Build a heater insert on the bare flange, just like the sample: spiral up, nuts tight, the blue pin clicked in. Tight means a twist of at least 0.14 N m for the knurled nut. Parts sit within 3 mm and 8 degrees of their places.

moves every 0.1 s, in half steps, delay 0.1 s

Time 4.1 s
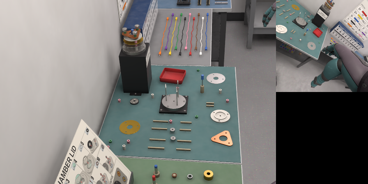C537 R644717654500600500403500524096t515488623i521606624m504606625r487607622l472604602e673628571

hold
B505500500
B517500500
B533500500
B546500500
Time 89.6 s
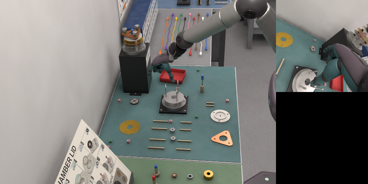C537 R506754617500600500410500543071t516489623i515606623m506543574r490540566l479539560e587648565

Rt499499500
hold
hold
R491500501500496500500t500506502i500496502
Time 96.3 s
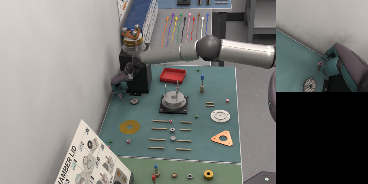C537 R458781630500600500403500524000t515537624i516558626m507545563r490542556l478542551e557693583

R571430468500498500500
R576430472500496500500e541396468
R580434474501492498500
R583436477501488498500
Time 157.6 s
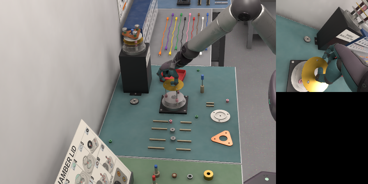C537 R514767623499600500422500563018t517524607i517569608m506545563r490543556l478541551e582651568

R504510501
R504510501
R502508501
R502506501
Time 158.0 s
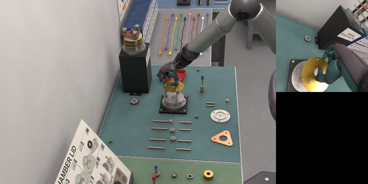C537 R514769623499600500422500563018t517524607i517569608m506545563r490543556l478541551e582651570

hold
hold
hold
hold
hold
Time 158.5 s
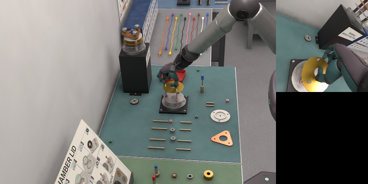C537 R514769623499600500422499563018t517524607i517569608m506545563r490543556l478541551e582651571

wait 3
R502500501t500502499i501497499
Rt499500500i500499500
Rt500498500i500502500
Rt499495500i499505500
Ri499507500m500499505r500498504l500500503
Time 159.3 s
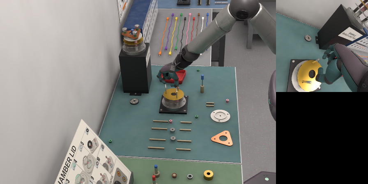C537 R514769623499600500422499563021t516522607i517570608m506545563r490543556l478541551e582651571

Rt500497500m500498507r500499503l500499503
Ri500502499m500498508r500498507l501498506
Rm500500506r500500504
R504498501m500501504r500500504l500500503
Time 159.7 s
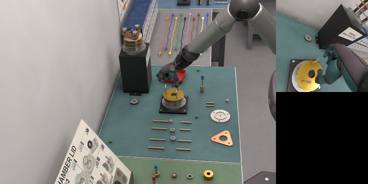C537 R514769623499600500422500563025t516519607i516575607m506542571r490541562l479539557e582651571

R504494501m500501503r500500502l500500502
Rr500500502l500500502
hold
Rr500499501
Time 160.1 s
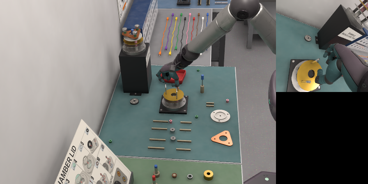C537 R514769623499600499422500563025t516519607i516575607m506543574r490541565l479539559e582651570

R502498501r500499501
hold
Rr500500501
R502496501
R502488501
